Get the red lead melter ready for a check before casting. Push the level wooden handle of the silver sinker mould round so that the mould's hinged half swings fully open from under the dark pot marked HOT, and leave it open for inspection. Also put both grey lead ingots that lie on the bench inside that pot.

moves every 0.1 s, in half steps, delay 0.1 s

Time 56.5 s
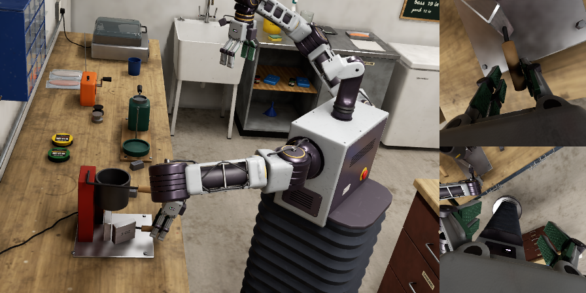C529 R537650675500600500560500580112e609637729 L487793616468593483495516599040e496689538

L504496483498512501500
L505498481499514503500
L506498482499512503500e508506479
L504498490498508501500e505508487
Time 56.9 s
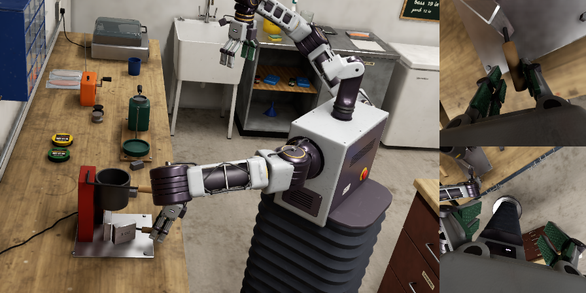C529 R537650675500600500560500580112e609637729 L488793613466593484501517599040e497689535

hold
hold
hold
hold
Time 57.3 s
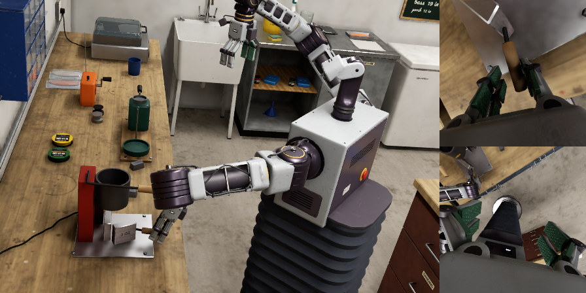C529 R537650675500600500560500580112e609638729 L488793611465593485505518598040e498690533

hold
L504496490498506501500
L506498482499512503500e510506478
L505498481499514503500e514512472
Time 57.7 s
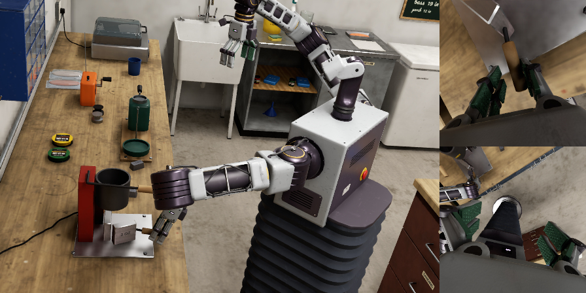C529 R537650675500600500560500580112e609637729 L488793611465592485507518598040e499690532

L503498481498512501500e512508477
L502498488498508501500e506504489
hold
hold
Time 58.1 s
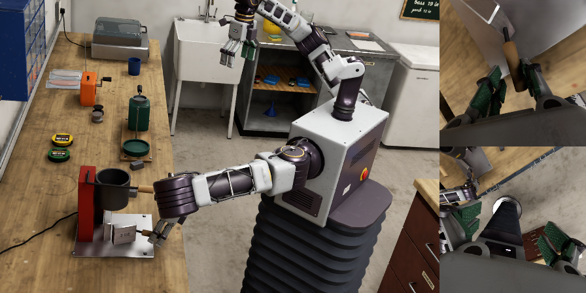C529 R537649675500600500560500580112e609637729 L488793607463592487515519597040e501691527

hold
L503496492498506501500
L505496485499512503500
L503494481499514503500
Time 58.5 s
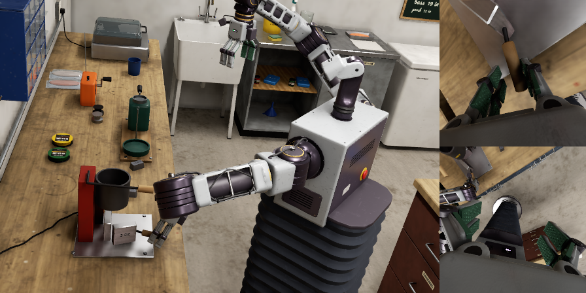C529 R537650675500600500560500580112e609637729 L488793606463592487517520596040e502691526

L501494482499512503500
L500496489499508503500
hold
hold
